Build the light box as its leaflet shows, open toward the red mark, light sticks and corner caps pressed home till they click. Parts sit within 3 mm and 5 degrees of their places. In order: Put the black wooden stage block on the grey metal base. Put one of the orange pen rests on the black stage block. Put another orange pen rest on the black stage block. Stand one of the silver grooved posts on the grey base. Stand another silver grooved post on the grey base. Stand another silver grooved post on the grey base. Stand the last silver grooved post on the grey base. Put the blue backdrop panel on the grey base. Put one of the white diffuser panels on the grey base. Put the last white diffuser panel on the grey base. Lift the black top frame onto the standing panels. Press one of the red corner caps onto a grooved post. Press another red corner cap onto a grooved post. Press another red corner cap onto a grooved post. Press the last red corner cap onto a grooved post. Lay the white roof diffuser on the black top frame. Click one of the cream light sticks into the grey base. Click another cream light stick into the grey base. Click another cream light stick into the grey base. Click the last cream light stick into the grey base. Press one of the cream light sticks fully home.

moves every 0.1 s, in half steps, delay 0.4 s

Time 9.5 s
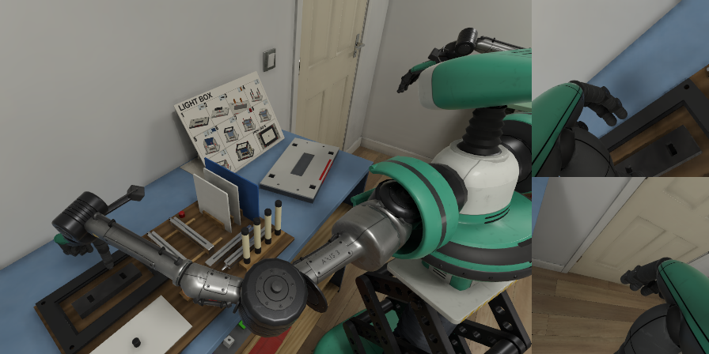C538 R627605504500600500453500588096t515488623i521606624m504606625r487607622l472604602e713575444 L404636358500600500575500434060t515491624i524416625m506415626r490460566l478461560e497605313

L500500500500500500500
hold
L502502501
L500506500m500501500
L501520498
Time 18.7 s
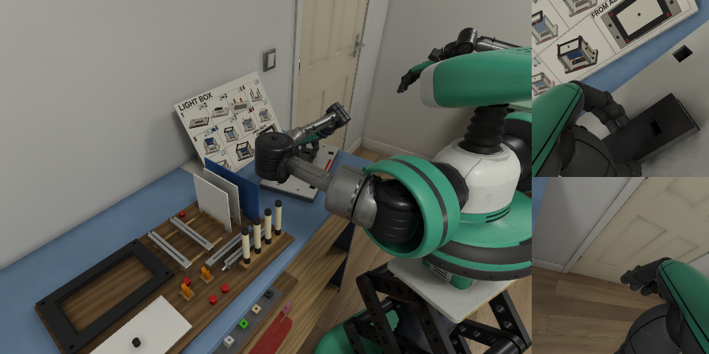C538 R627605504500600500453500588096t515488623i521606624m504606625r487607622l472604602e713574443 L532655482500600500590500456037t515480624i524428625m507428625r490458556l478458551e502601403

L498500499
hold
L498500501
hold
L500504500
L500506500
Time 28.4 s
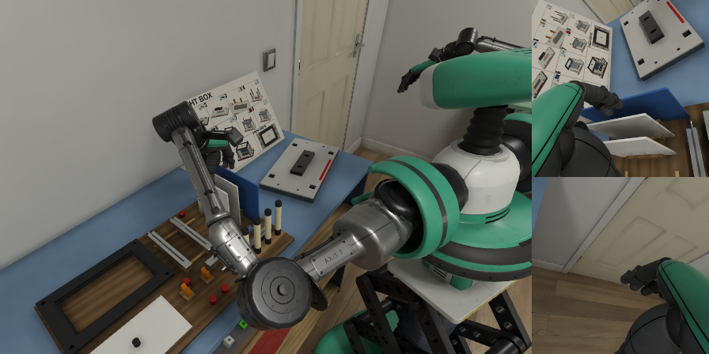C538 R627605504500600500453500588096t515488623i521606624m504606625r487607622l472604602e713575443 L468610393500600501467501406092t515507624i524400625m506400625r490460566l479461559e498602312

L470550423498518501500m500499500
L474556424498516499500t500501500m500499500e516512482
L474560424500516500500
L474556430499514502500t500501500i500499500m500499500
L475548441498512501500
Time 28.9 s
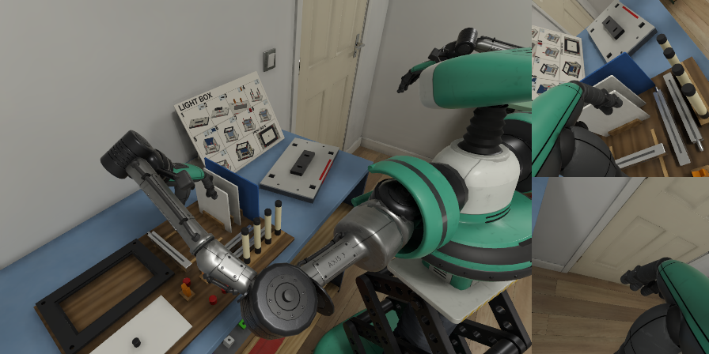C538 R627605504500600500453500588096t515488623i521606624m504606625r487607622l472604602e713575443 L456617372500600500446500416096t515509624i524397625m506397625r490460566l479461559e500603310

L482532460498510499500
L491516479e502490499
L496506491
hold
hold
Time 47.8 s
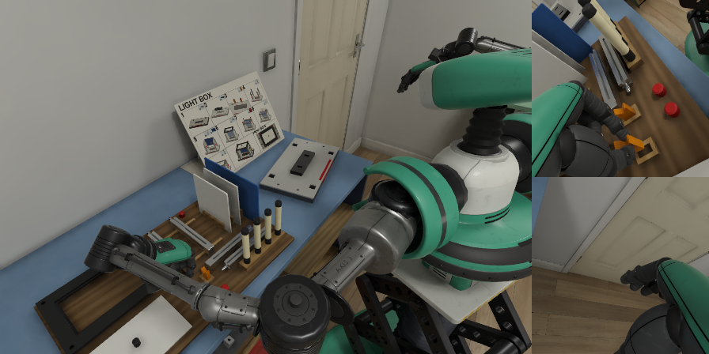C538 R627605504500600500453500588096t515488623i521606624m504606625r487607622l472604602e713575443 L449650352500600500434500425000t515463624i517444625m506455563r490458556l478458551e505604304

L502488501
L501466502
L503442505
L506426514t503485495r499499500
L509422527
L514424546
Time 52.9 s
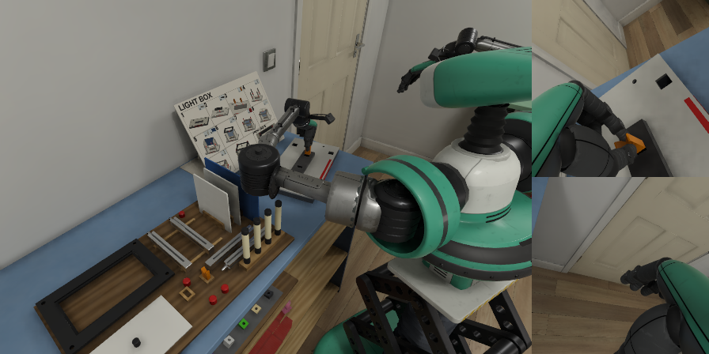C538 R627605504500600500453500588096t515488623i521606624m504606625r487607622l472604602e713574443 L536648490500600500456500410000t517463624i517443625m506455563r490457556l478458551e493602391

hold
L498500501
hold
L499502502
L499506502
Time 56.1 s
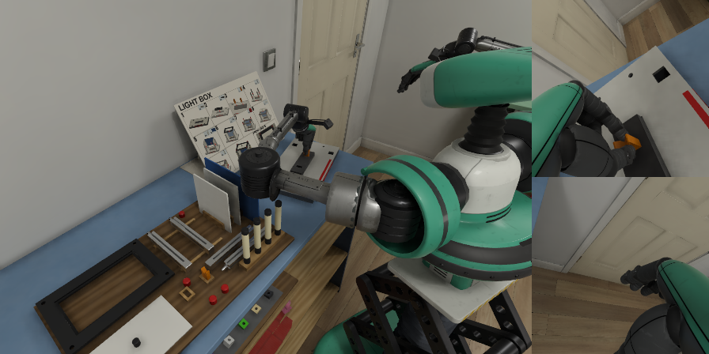C538 R627605504500600500453500588096t515488623i521606624m504606625r487607622l472604602e713574443 L536653491500600500457500410000t516463624i516443625m506455563r490457556l478458551e493604391

L500502500
L501504498
hold
L500500500
hold
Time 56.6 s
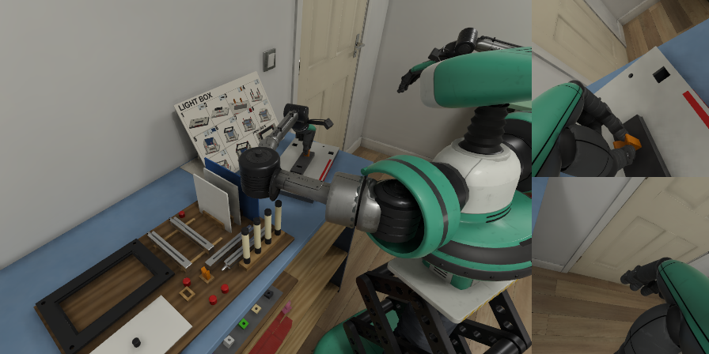C538 R627605504500600500453500588096t515488623i521606624m504606625r487607622l472604602e713574443 L536653491500600500457500410000t515463624i516443625m506455563r490457556l478458551e493604391

hold
Lt500489496i502513495
Lt500496499i501504499
Lt500501500i500499500
Lt500501500i500499500
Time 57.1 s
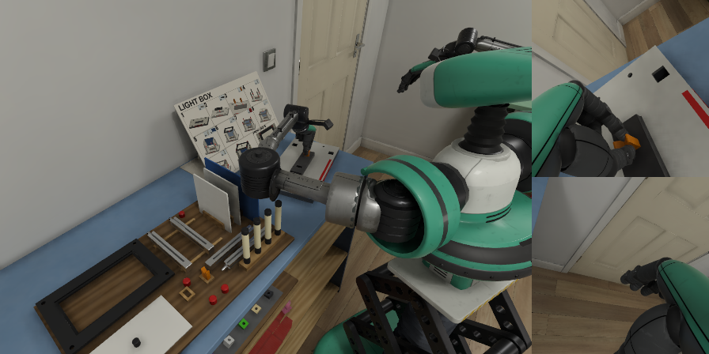C538 R627605504500600500453500588096t515488623i521606624m504606625r487607622l472604602e713574443 L536653491500600500457500410000t515463624i516443625m506455563r490457556l478458551e493605391

Lt500502500i499498500
Lt500502500i499498500
Lt500506500i499495500m500500502r500501501l500501501
Lt500509500i499492500m500499504r500502504
Lm500500505l501502505
Li500496500m500502507r500501507l501501503
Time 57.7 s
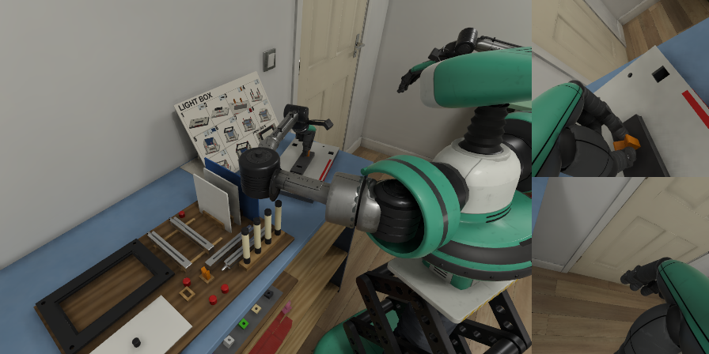C538 R627605504500600500453500588096t515488623i521606624m504606625r487607622l472604602e713574443 L536653491500600500457500410002t515465624i516441625m506455563r490457556l478458551e493605391

Ll501501506
Li500499500m500501504r500500504
Lr500500502l500501504
Lm500500502
Lr500500501
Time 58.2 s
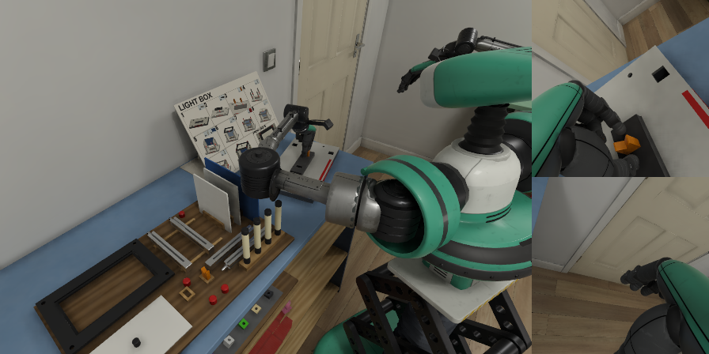C538 R627605504500600500453500588096t515488623i521606624m504606625r487607622l472604602e713574443 L536653491500600500457500410015t515474624i515433625m507455569r490459561l479460555e493605391

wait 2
L500496500
L500490500e500488500
L500474500
L501458498
L499446498
L495438495
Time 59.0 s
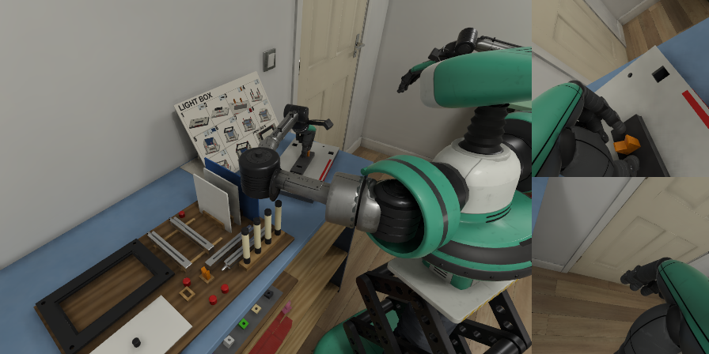C538 R627605504500600500453500588096t515488623i521606624m504606625r487607622l472604602e713574443 L536653491500600500457500410016t515475624i515432625m507457574r490460566l478461560e493605391

L487438480
L476440462
L463442441
L453442431e474480432
L450444427
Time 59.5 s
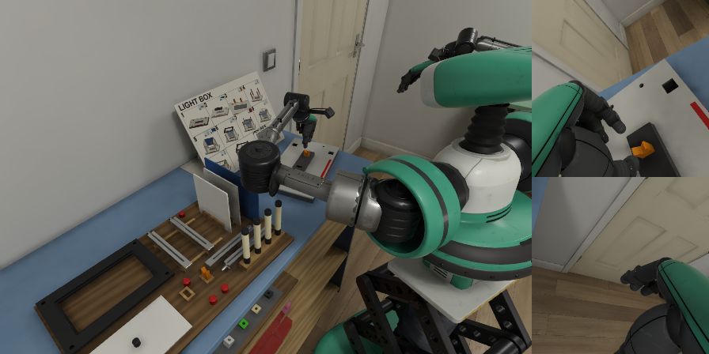C538 R627605504500600500453500588096t515488623i521606624m504606625r487607622l472604602e713574443 L535642490500600500457500410016t515475624i515431625m507457574r490460566l478461560e493600391

L452446428
L452446428
L452448426
L449454423
L446462420498502499500
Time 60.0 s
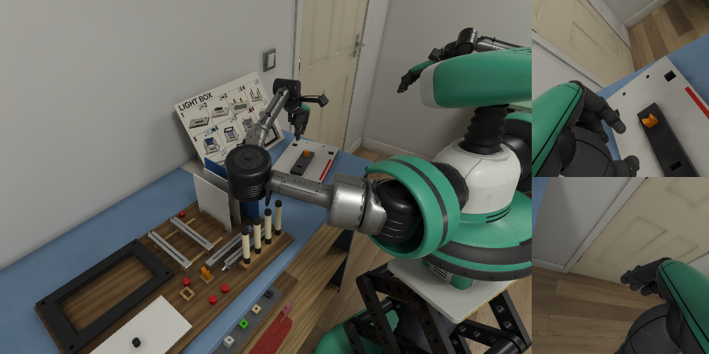C538 R627605504500600500453500588096t515488623i521606624m504606625r487607622l472604602e713574443 L525626475500600501457501410016t515475624i515431625m507457574r490460566l478461560e487595376

L444474418498506499500
L445486416498508499500
L444494411498508499500
L442496411498510499500
L444498411498510499500
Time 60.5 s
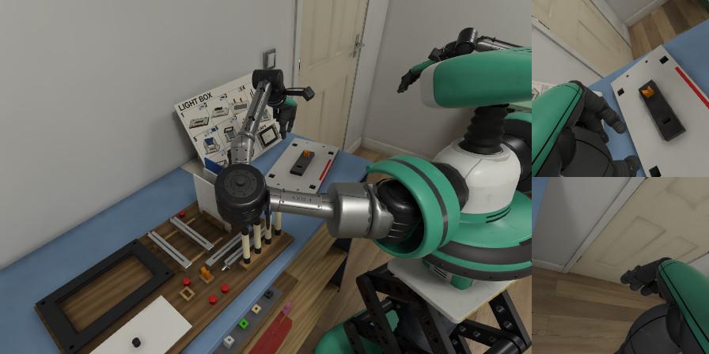C538 R627605504500600500453500588096t515488623i521606624m504606625r487607622l472604602e713574443 L512613456500600501456501410016t515475624i515431625m507457574r490460566l478461560e484594357

L444500413498508499500
L446498414498508499500
L446496414498510499500
L446496414498510501500
L446498414498508501500
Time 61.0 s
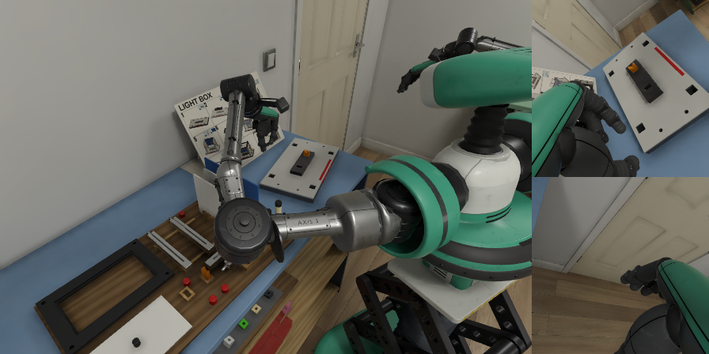C538 R627605504500600500453500588096t515488623i521606624m504606625r487607622l472604602e713574443 L497611432500600501449501414016t515475624i515431625m507457574r490460566l478461560e486597337

L448498414498508499500e517510463
L446496414498508499500
L444494413498508499500
L443494415498510499500
L445500416498510499500
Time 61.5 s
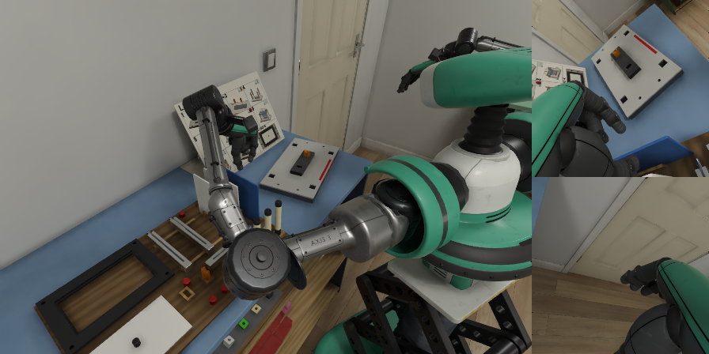C538 R627605504500600500453500588096t515488623i521606624m504606625r487607622l472604602e713574443 L482610409499600500443500418016t515475624i515431625m507457574r490460566l478461560e492599321

L451510417498508499500
L461534424e518512474
L472556432499504502500
L482574441499502502500
L488586447
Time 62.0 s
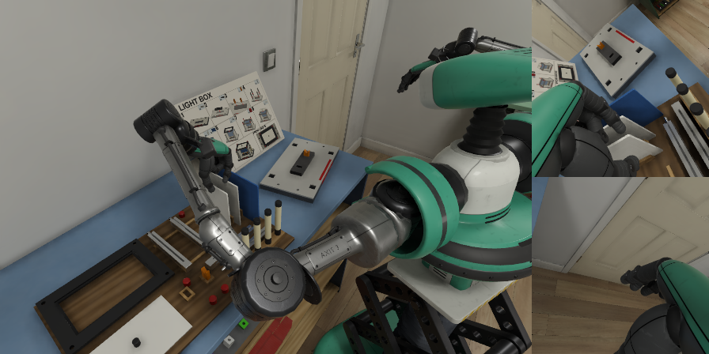C538 R627605504500600500453500588096t515488623i521606624m504606625r487607622l472604602e713575443 L468609386500600500436500423016t515475624i515431625m507457574r490460566l478461560e496600314

L490586455
L491580466e521512479
L493576479
L496572491
L497568495
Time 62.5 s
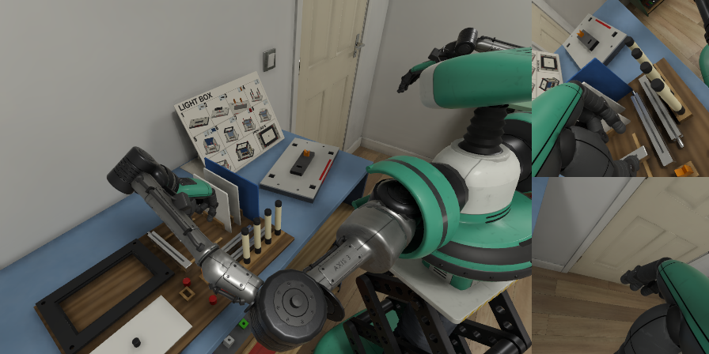C538 R627605504500600500453500588096t515488623i521606624m504606625r487607622l472604602e713574443 L461625369500600500434500425016t515475624i515431625m507457574r490460566l478461560e504603305

L498560499
L500550500500500500500
L500542500
L501532498
L501524498
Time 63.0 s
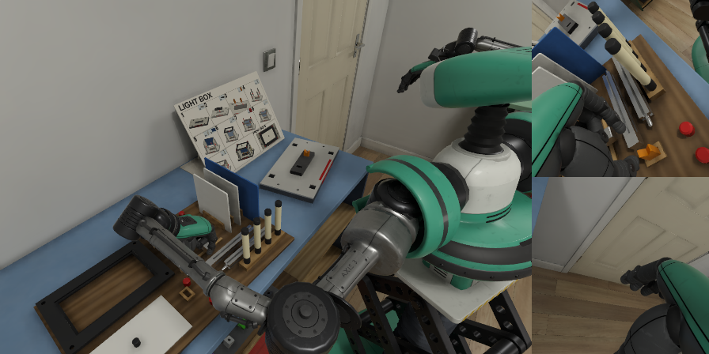C538 R627605504500600500453500588096t515488623i521606624m504606625r487607622l472604602e713574443 L459646363500600500434500425016t515475624i515431625m507457574r490460566l478461560e508605301

L502514501
L502506501
hold
hold
Lt500495500i500505500
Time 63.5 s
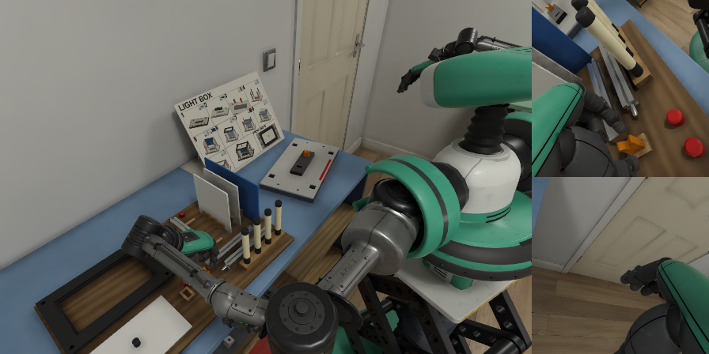C538 R627605504500600500453500588096t515488623i521606624m504606625r487607622l472604602e713574443 L459657363500600500434500425016t515475624i515431625m507457574r490460566l478461560e508605301

hold
Li500505500
Lt500496500i501505500
Li501505500
Lt500496500i501506500
Lt500496500i500505500
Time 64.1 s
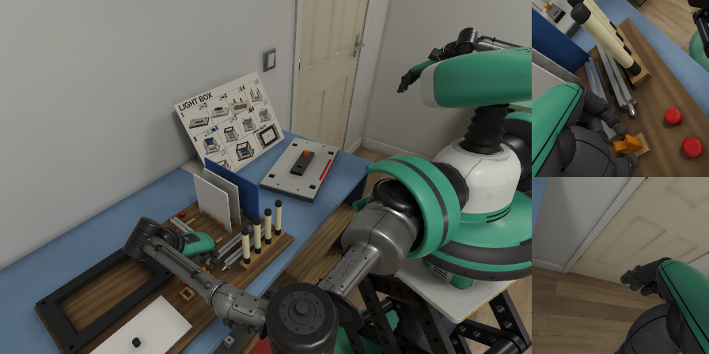C538 R627605504500600500453500588096t515488623i521606624m504606625r487607622l472604602e713574443 L459657363500600500434500425010t515471624i515435626m507457574r490460566l478461560e508605301

Lt500496500i500506500
Lt500499500i500502500
Lt500494498i501507497m500500499r500500499l500500499
Lt501487495i502513494m500500497r500500497l501500497
Lt502483494i503517493
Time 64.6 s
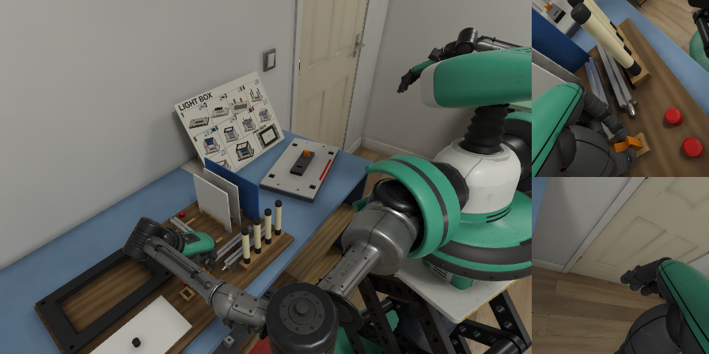C538 R627605504500600500453500588096t515488623i521606624m504606625r487607622l472604602e713574443 L459657363500600500434500425001t515466624i516442626m507457574r490460566l478461560e508605301

Lm500500497r500500497l501499497
Lm500500497r500500497l501499497
Lm500500497
Lm500500497r500500497l500500498
hold
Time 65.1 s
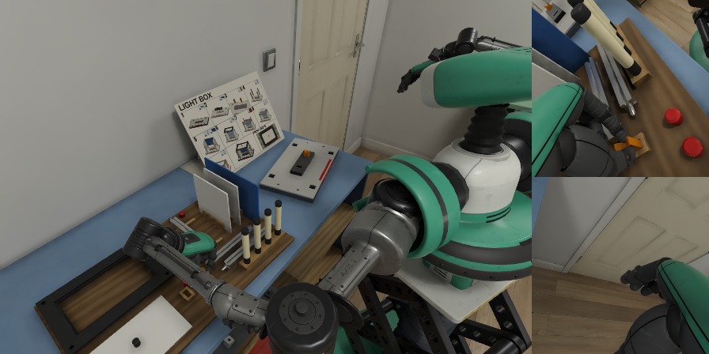C538 R627605504500600500453500588096t515488623i521606624m504606625r487607622l472604602e713574443 L459657363500600500434500425000t515464624i516445625m507457572r490460564l479461557e508605301

Lt502483494m500500497r500499497l500500498
hold
L498500499m500500497r500499498l500499498
hold
hold
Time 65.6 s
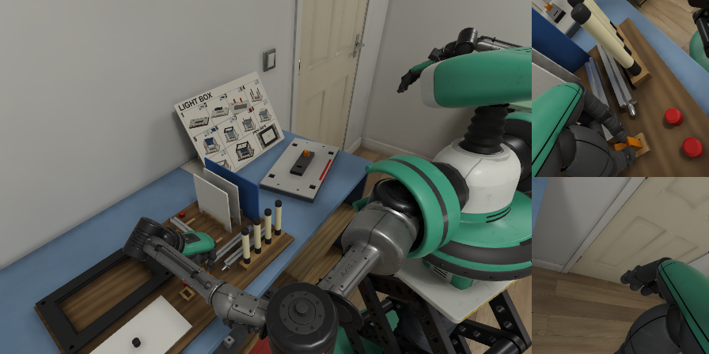C538 R627605504500600500453500588096t515488623i521606624m504606625r487607622l472604602e713574443 L459657363500600500434500425000t515465624i516445625m507456567r490460559l479460553e508605301

Lt502484494m500499499r500499499l500499499
L500498500
L500490500
L501482498
L502472501
L502458501
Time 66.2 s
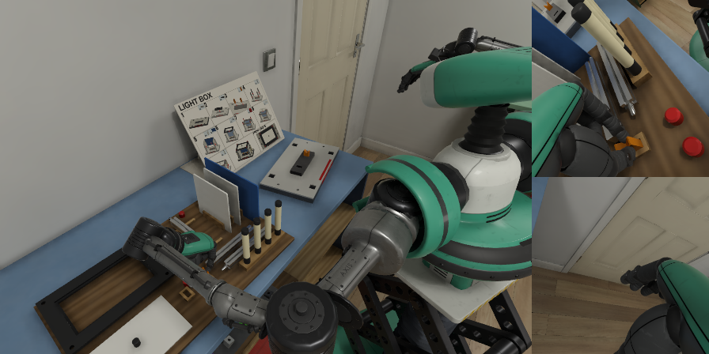C538 R627605504500600500453500588096t515488623i521606624m504606625r487607622l472604602e713574443 L459657363500600500434500425000t515464624i516445625m507456564r490458557l478459551e508605301

L502436501e497502503
L502418501
L504408509
L505402520
L507410533
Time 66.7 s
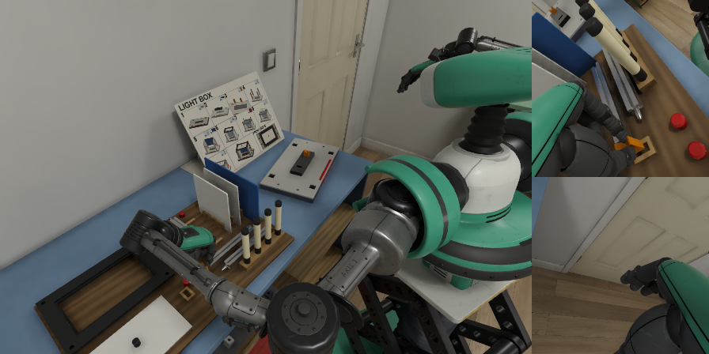C538 R627605504500600500453500588096t515488623i521606624m504606625r487607622l472604602e713574443 L459651363500600500434500425000t515464624i516445625m507455563r490458556l478459551e508604301

L507418548
L508420559
L513422564
L524440569500498500500
L535460574500494500500
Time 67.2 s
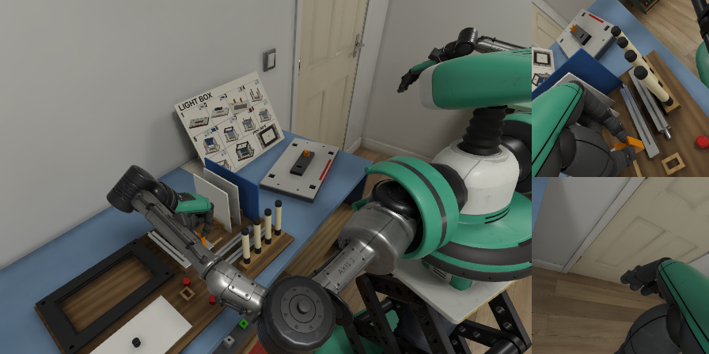C538 R627605504500600500453500588096t515488623i521606624m504606625r487607622l472604602e713575443 L460627367499600500434500425000t515464624i516445625m507455563r490458556l478459551e504603305

L548478580500492500500
L556492587500492500500
L557500585500492500500
L554502582502490499500
L553502584502490499500
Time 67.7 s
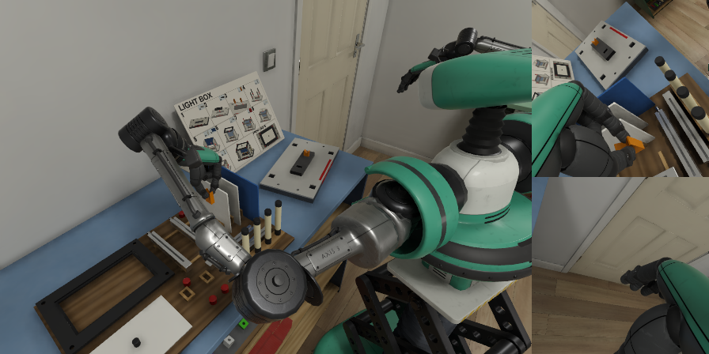C538 R627605504500600500453500588096t515488623i521606624m504606625r487607622l472604602e713575443 L465610385500600500436499423000t515464624i516445625m507455563r490458556l478459551e496600315

L557502585502490501500
L559502585502490501500
L557500585502490501500e481488545
L556500587502490501500
L556500587502490501500
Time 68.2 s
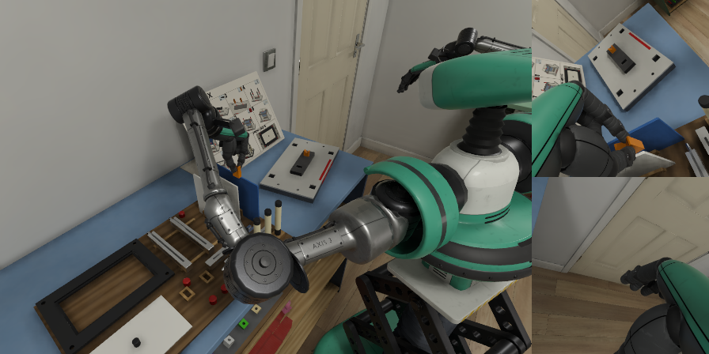C538 R627605504500600500453500588096t515488623i521606624m504606625r487607622l472604602e713575443 L480609407500600499442499418000t515464624i516445625m507455563r490458556l478459551e492599322

Re500504500 L555504584501490498500e484488564
L555502584502490499500
L554506580502490501500
L557514577502492501500
L554530574
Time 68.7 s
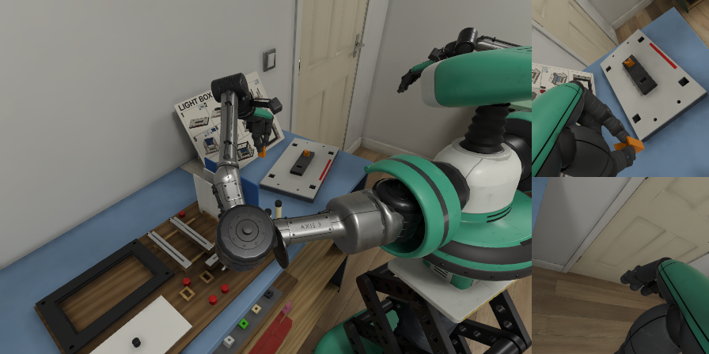C538 R627605504500600500453500588096t515488623i521606624m504606625r487607622l472604602e713574443 L496610431500600499450499413000t515464624i516445625m507455563r490458556l478459551e486597337

L550546573
L549558570e502502559
L551564569
L548562564
L542560556
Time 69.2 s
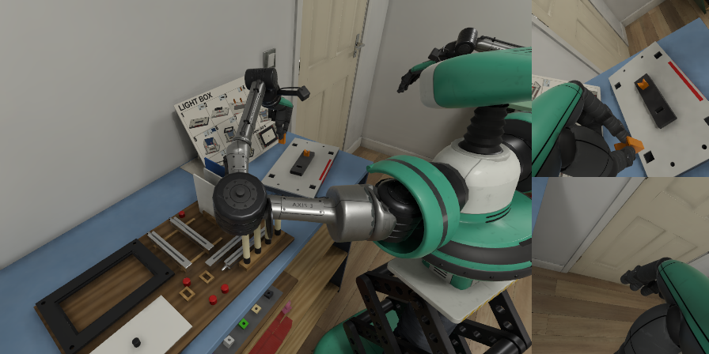C538 R627605504500600500453500588096t515488623i521606624m504606625r487607622l472604602e713574443 L511613452500600500456500410000t515464624i516445625m507455563r490458556l478459551e484594355

L530556542
L518554526
L507552510
L502550501
L501548498e499510496
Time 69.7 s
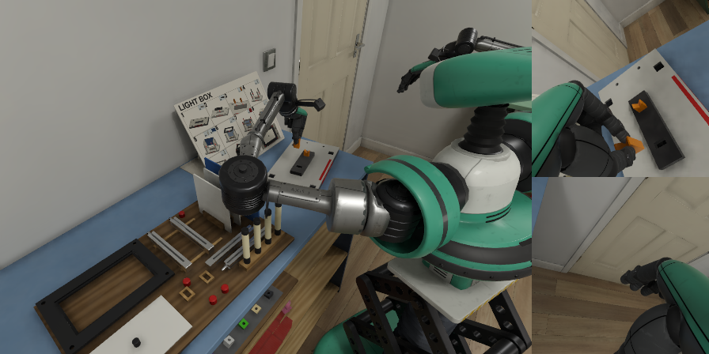C538 R627605504500600500453500588096t515488623i521606624m504606625r487607622l472604602e713574443 L524628469500600499456500410000t515464624i516445625m507455563r490458556l478459551e486597371

L502544499
L500538500
L500534500
L499518502500498500500
L500508500
